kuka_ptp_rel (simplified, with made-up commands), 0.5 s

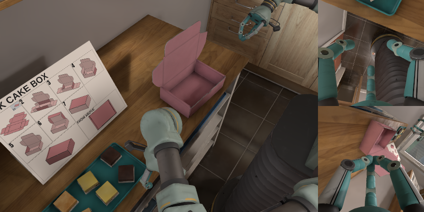R joints 76 70 -71 86 -71 88 84, 502 -320 1014, 14 80 -59, 10 58 81, 0, tips 0 -3 146, 2 7 147, -8 4 146. L joints 112 66 -108 111 -118 113 -34, 422 383 972, -5 5 -100, 77 -64 -7, 71, tips 0 44 147, 38 -22 147, -38 -22 147. Torso joints 330. Base. Camera 246 633 1686, 37 -50 -78, -80 -61 1

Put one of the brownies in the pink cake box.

R: GRIP(33.4)
L: PTP_REL {A1 -0.08, A2 0.41, A3 -0.45, A4 0.22, A5 -0.15, A6 -0.59, A7 -4.30}
L: GRIP(71.7)
